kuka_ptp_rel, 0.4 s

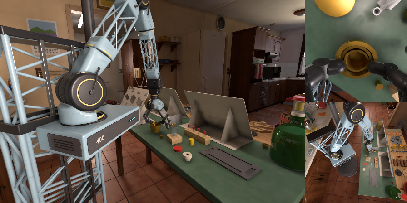R joints -71 31 8 128 -12 21 86, 156 488 856, 0 0 -100, 100 7 0, 38, tips 0 -31 158, 30 96 176, 0 30 161, -30 95 176. Torso joints 505. Base. Camera 492 -394 1210, -36 91 -21, 93 36 -3

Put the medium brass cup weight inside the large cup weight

GRIP(48.1)
SET_thumb({thumb_x 0.0, thumb_y -4.9, thumb_z 0.5})
SET_middle({middle_x 0.0, middle_y 3.5, middle_z 0.0})
